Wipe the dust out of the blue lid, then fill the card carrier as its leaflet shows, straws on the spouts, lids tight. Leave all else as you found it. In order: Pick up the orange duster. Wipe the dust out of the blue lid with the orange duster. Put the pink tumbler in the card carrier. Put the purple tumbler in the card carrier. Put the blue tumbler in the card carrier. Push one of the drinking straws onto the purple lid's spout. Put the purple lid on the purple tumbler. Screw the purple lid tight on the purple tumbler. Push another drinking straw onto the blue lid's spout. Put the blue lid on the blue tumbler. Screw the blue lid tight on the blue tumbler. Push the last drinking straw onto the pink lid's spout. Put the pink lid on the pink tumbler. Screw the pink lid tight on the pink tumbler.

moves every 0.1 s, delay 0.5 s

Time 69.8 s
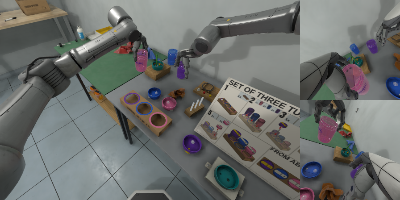C549 R543602394500600499474500597096t509495634i525606637m507607636r490543571e606514314 L487590411500600501449501414069t512492634i526406635m507408635r489454560e416562326

L516500446498520500500t500481499
L516500446499519500500t500481499
L517501445499519500500t500481499
L517500446498520500500t500481499
L517500446498520500500t500481499
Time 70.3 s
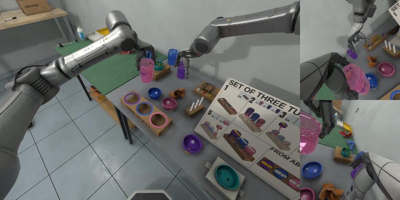C549 R543602394500600499474500597096t509495634i525606637m507607636r490543571e606514314 L497589381500600502421501438069t512492634i526406635m507408636r489454560e405567322

L516500446499520500500t500481499
L515505451499518500500t500481499
L512513460498514500500t500481499
L508524473498509500500t500481499
L504534487499505499500t500481499
